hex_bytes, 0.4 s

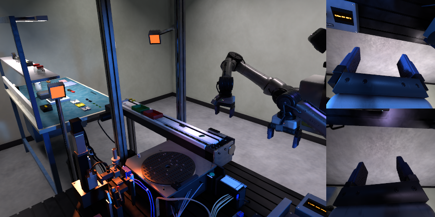R 322 531 1227, 0 100 0, -80 0 61, 73. L 483 512 880, 0 100 0, -64 0 77, 94. Base. Camera 771, -2 37 93, 100 4 0

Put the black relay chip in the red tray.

AE78D981E7FC7FF471C99800800800800800800000800800800
